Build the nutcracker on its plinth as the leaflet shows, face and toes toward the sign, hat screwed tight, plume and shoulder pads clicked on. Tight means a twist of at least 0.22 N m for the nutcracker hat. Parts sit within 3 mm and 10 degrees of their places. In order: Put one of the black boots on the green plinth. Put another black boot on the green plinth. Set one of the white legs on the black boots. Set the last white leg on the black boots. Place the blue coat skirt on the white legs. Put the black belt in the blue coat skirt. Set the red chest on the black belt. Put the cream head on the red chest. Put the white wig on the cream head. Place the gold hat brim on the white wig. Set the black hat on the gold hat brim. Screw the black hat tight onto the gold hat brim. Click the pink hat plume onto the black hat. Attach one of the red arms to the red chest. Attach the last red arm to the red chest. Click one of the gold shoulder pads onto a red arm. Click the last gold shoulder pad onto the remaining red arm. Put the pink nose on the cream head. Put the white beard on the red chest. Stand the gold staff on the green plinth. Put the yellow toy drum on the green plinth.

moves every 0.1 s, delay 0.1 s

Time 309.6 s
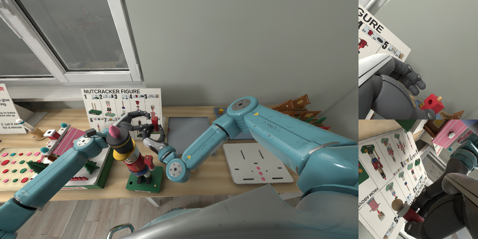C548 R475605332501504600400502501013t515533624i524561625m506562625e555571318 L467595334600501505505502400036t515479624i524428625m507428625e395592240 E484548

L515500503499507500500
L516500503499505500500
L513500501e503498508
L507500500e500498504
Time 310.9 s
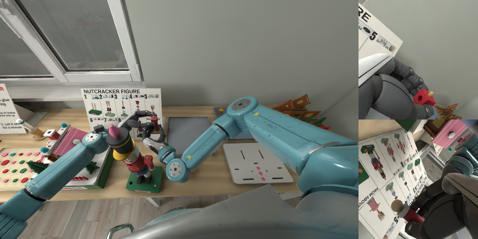C548 R475605332501504600400502501013t514533624i524560625m506562625e555571318 L474595335600500498498501400019t515471625i524437626m507437626e397592245 E484548

Lt501489496i499506498m499507497
Lt501485495i499507498m499508497
hold
Lt501486496i499508498m500509497
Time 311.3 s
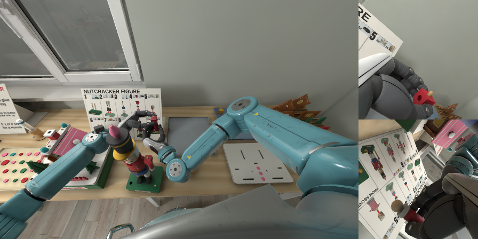C548 R475605332501504600400502501013t514533624i524560625m506562625e555571318 L474595335600500498498501400017t515470624i524437625m506438626e397592245 E484548

Rt502513496
hold
Li499507498
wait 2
Rt501507498i499496499m500496499
Rt499500500i500499500m500499500
Rt500499500i500501500m500501500
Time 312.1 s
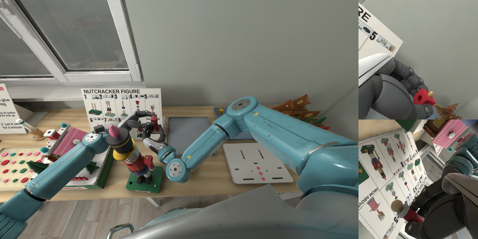C548 R475605332501504600400502501013t514533624i524560625m506562625e555571318 L474595335600500498498501400017t515470624i524438625m507438626e397592245 E484548

Rt500499500i500502500m500502500
Rt500498500i500503500m500503500
Rt500498500i500503500m500503500
Rt501493500i500507500m500506500
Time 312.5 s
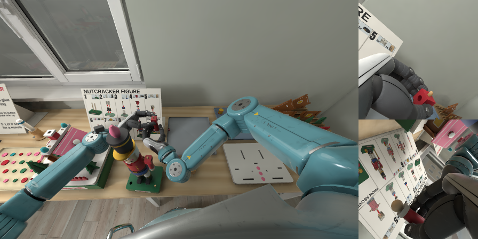C548 R475605332501504600400502501017t514531624i524563625m506564625e555571318 L474595335600500498498501400017t515470624i524438625m507438626e397592245 E484548

Rt501493500
Ri500505500m500504500
hold
hold
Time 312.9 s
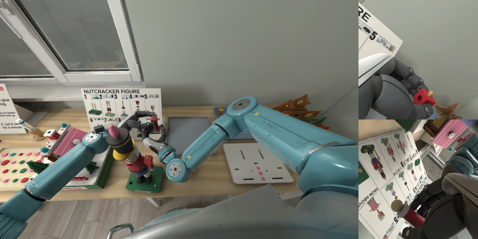C548 R475605332501504600400502501029t515525624i524569625m506569625e555571318 L474595335600500498498501400017t515470624i524438625m507438626e397592245 E484548

hold
R500500497
R500500492
R500500485e493503498
R500499478e490505496
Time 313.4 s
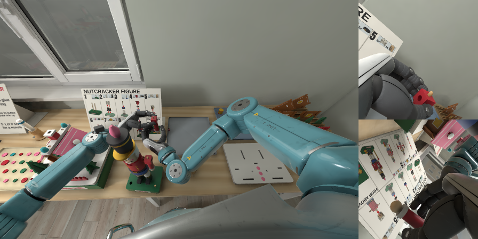C548 R475605331501504600400502501032t515523624i524570625m506570625e555571318 L474595335600500498498501400017t515470624i524438625m507438626e397592245 E484548

R499499480
hold
R500500498
hold
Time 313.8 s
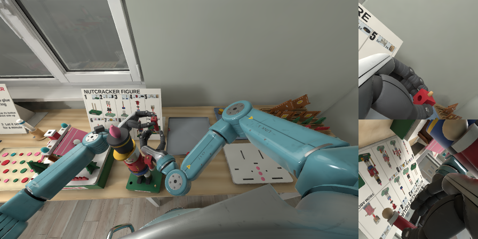C548 R475605324501504600400502501032t515523624i524570625m506570625e552574317 L474595335600500498498501400017t515470624i524438625m507438626e397592245 E484548

hold
R508497502496500501500 L488499500
R515493504491499503500 L474498501
R515491505485499505500 L463496502502501500500
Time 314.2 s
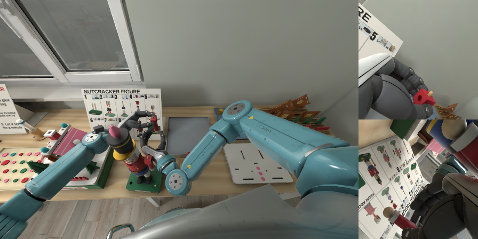C548 R477604324501506600400501501032t515523624i524570625m506571625e553573317 L472595335600500498498501400017t515470624i524438625m507438626e397592245 E484548

R513491504479499507500 L458493499503501500500
R512492504476499508500e533482505 L463486485505501501500e486497480
R512492503475499508500e534480504 L474480469506501501500
R513491503475499508500e537480501 L481481460507501501500
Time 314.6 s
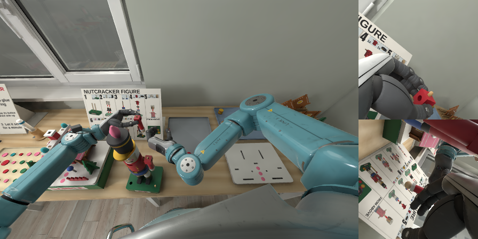C548 R483602326497534594400492500032t515523624i524570625m506571625e567567319 L456591333600501497497505400017t515470624i524438625m507438626e392590239 E484548

R513491503475499509500e539479498 L482485457507501501500e488500459
R513492504475498509500 L479498459507501501500e496505459
R513492504475498508500 L475510461507501500500e504509461
R513492502475499508500 L472520465507502500500e509511466
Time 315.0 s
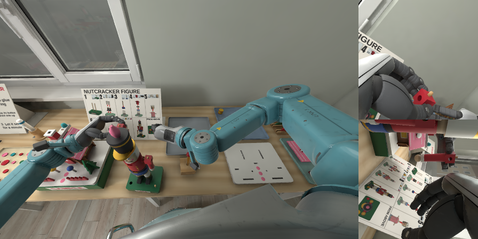C548 R488599327489565575402480503032t515523624i524570625m506571625e583558319 L447586315600504497496515401017t515470624i524438625m507438626e386589222 E484548

R513492501474499508500 L473525468507502500500e514514472
R513493500474499508500 L482526471506501500500e514513477
R513493500475499509500 L493523475506501501500
R512494498475498509500 L505514485
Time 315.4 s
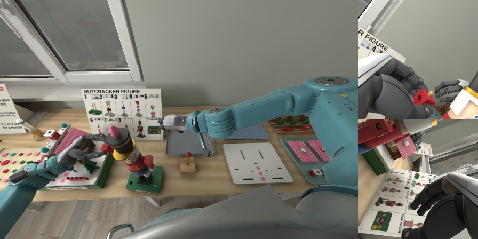C548 R492597326481585549404473510032t515523624i524570625m506571625e597549314 L437594302600505496495524403017t515470624i524438625m507438626e391594208 E484548

R511495497474498508500 L513505494503501500500
R511495497474498508500 L511501499
R510495496475499508500e508472494 L504500500
R507495497480499507500e501473498
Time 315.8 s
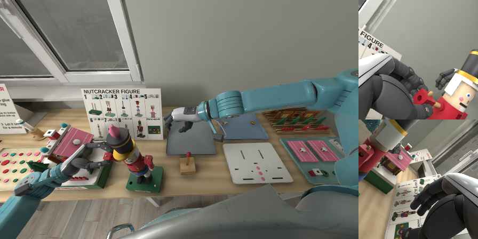C548 R498595324467594510408466520032t515523624i524570625m506571625e606541309 L440599297600506495494529405017t515470624i524438625m507438626e394596205 E484548

R505496499485500505500e502485498
R505498499487500504500
R505499498487500504500
R506498496484499505500
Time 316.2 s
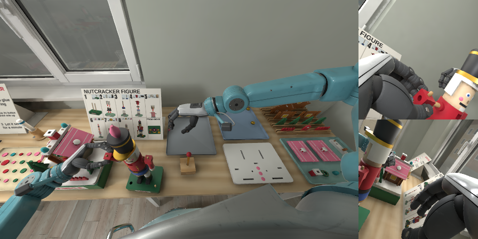C548 R500593322460591487411464529032t515523624i524570625m506571625e608535307 L440599297600506495494529405017t515470624i524438625m507438626e394596205 E484548

R507497496481498506500
R506497497486499505500
hold
hold
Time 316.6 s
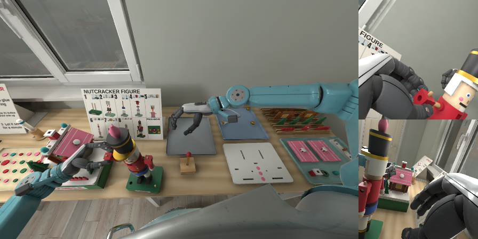C548 R503592320454582467413465536032t515523624i524570625m506571625e611545304 L440598297600506495494529405017t515470624i524438625m507438626e394596205 E484548

hold
hold
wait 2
R500500499
hold
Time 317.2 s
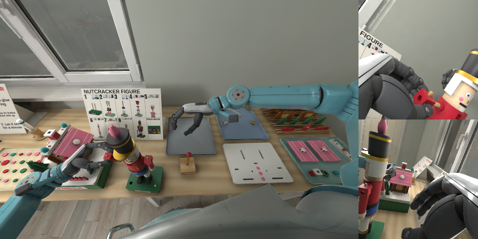C548 R503591320453582466413465536032t515523624i524570625m506571625e611545304 L440599297600506495494529405017t515470624i524438625m507438626e394596205 E484548

hold
L502500501
L504500502
L504500501500499499500
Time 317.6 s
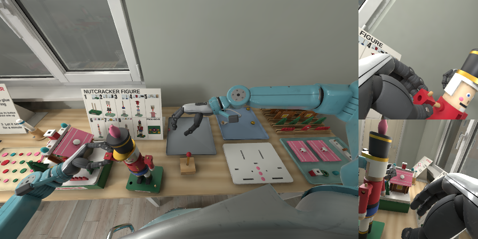C548 R503591320453582466413465536032t515523624i524570625m506571625e612545304 L441599297600506495494529405017t515470624i524438625m507438626e394596205 E484548

hold
L500500500500500500500
hold
hold
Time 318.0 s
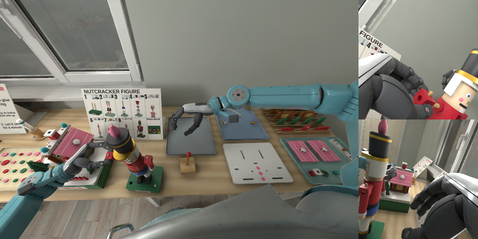C548 R503591320453582466413465536032t515523624i524570625m506571625e611545304 L441598297600505496494529405017t515470624i524438625m507438626e395597205 E484548

L501501500
L502501499
L502500500
L502500501
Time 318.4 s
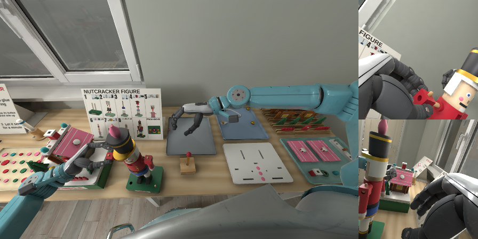C548 R503591320453582466413465536032t515523624i524570625m506571625e611545304 L442599297600506496494529405017t515470624i524438625m507438626e395597205 E484548

L502501500
hold
L501500498
L501499498
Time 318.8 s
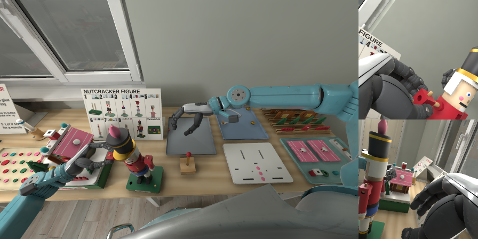C548 R503591320453582466413465536032t515523624i524570625m506571625e612545304 L442599297600506496494529405017t515470624i524438625m507438626e395597205 E484548

L501498500
hold
L501500501
L501501501
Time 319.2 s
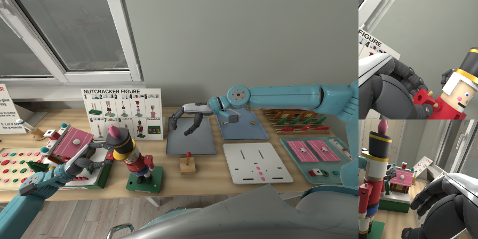C548 R503591320453582466413465536032t515523624i524570625m506571625e611545304 L443598297600506496494529405017t515470624i524438625m507438626e395597205 E484548

L502501501
L503500500
hold
L501500499
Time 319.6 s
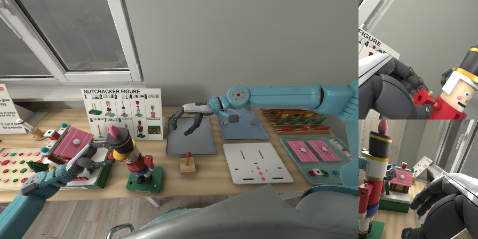C548 R503591320453582466413465536032t515523624i524570625m506571625e612545304 L444599297600506496494529405017t515470624i524438625m507438626e395597205 E484548

hold
hold
L504500500500501501500
L508500499499501501500
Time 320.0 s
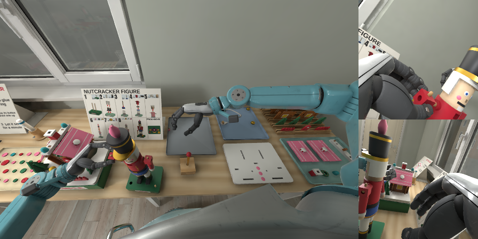C548 R503591320453582466413465536032t515523624i524570625m506571625e612545304 L444599297600506496494529405017t515470624i524438625m507438626e395597205 E484548

L508500498493500501500
L507500497486499501500
L506500497483498501500
L505500497484497501500
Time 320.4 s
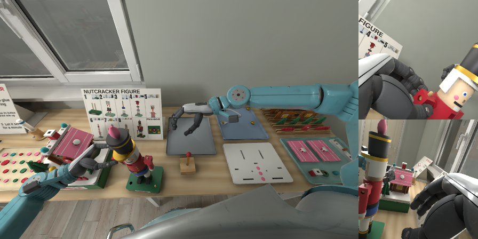C548 R503591320453582466413465536032t515523624i524570625m506571625e612545304 L447599296600506495494516401017t515470624i524438625m507438626e393595204 E484548

L503500498490498501500
hold
hold
hold
Re501508498
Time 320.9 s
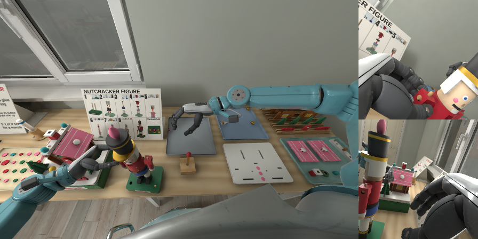C548 R503591320453582466413465536032t515523624i524570625m506571625e612545304 L448599296600507496496504400017t515470624i524438625m507438626e388590202 E484548

Re502515496
Re502518495
Re501519495
Re500519495
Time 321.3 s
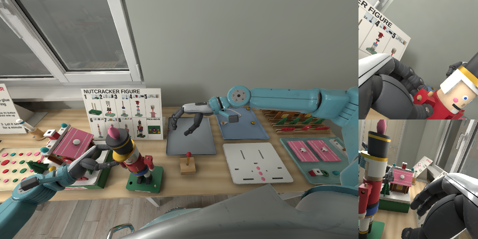C548 R503591320453582466413465536032t515523624i524570625m506571625e612550303 L448599296600507496496504400017t515470624i524438625m507438626e388590202 E484548

Re499520495
Re498522494
Re497523494
Re496523493
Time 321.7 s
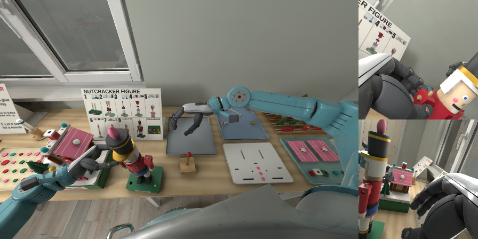C548 R503591320453582466413465536032t515523624i524570625m506571625e612559300 L448599295600507496496504400017t515470624i524438625m507438626e388590202 E484548

Re495525493
Re493526492
Re491528492
Re488530491
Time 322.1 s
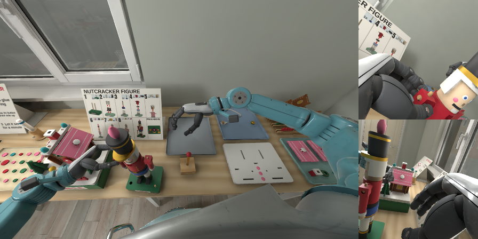C548 R503591320453582466413465536032t515523624i524570625m506571625e610570297 L448599295600507496496504400017t515470624i524438625m507438626e388590202 E484548

Re485532490
Re482532489
Re478533489
Re473534488
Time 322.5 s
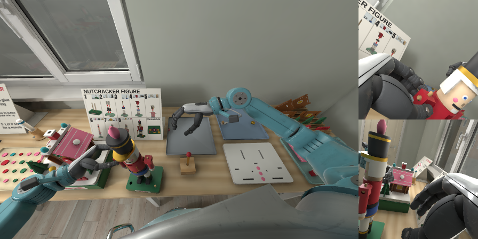C548 R503591320453582466413465536032t515523624i524570625m506571625e604583292 L448599295600507496496504400017t515470624i524438625m507438626e388590202 E484548

Re469533488
Re475523491
hold
hold
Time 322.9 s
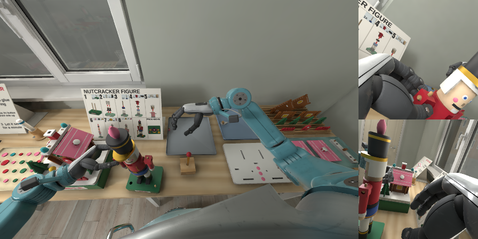C548 R503591320453581466414465536032t515523624i524570625m506571625e593596287 L448599295600507496496504400017t515470624i524438625m507438626e388590202 E484548

hold
R498503491504501507500t500505500i500496500m500495500
R496506482508502515500
R496507476510503520500i500496500m500495500
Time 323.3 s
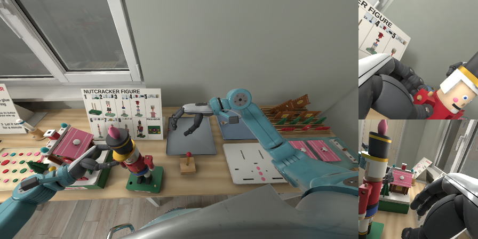C548 R503591320452581467414464536032t515523624i524570625m506570625e593598284 L448599295600507496496504400017t515470624i524438625m507438626e388590202 E484548

R495507475512503522500t500504500i500496500m500495500
R494508474512503523500i500496500m500495500e489522436
R494509474512503523500t500503500i500496500m500495500
R494510473512504523500t500503500i500496500m500495500 L500500500
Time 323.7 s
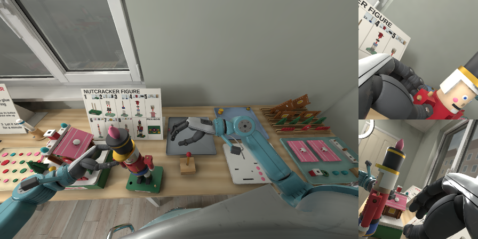C548 R499594309426565483434431530019t515529624i524564625m506563626e592607260 L448599295600507496496504400017t515470624i524438625m507438626e388590202 E484548

R493511474513504523500t500504500i500496500m500495500
R492510475513503523500t500504500i500496500m500495500
R490509476513503523500t500504500i500496500m500494500e473501465
R486508480513503522500t500504500i500495500m500494500e479500480
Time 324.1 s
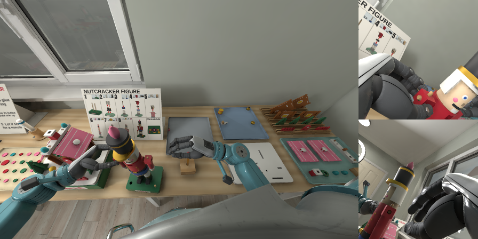C548 R496597298407537497463409518009t515533624i524559625m506557626e580611235 L448599296600507496496504400017t515470624i524438625m507438626e388590202 E484548

R482508486512504521500t500504500i500495500e479503494
R480506494510503518500t500504500i500495500e480505505
R480503499507502513500t500504500i500495500e483506511
R487501501504501506500t500504500e491504509
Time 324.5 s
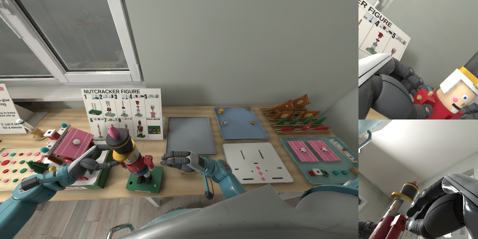C548 R489599292400506506494400504000t515538624i524554625m506551626e571612230 L448599296600507496496504400017t515470624i524438625m507438626e388590202 E484548

Rt500504500
Rt500506498i499496499m500497498
R501500500500500500500t501515494i498492497m499492496
Rt502521490i496489495m499489494
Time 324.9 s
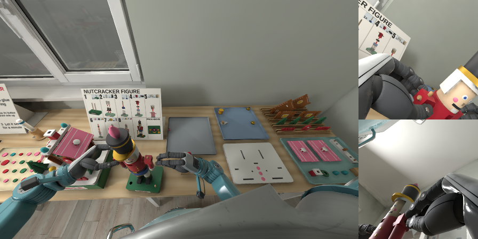C548 R486599292400500507500400500000t515541624i524551626m506551626e569613232 L448599296600507496496504400017t515470624i524438625m507438626e388590202 E484548

R499500500t503524489i496488494m499488493
R494500500
R489500500501500500500t503521490m499490494e498501506
R490500500e501501507
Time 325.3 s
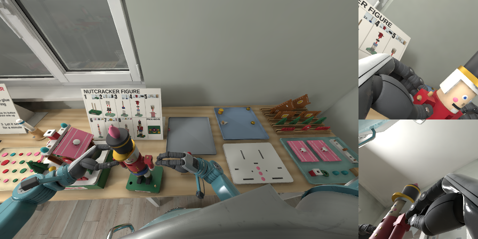C548 R485599292400500507500400500000t515546623i524549625m505548624e568613232 L448599296600507496496504400017t515470624i524438625m507438626e388590202 E484548

R494500501t503520490e503501506
R495500501e501501504
R495500500e498500502
R496500500e497500500
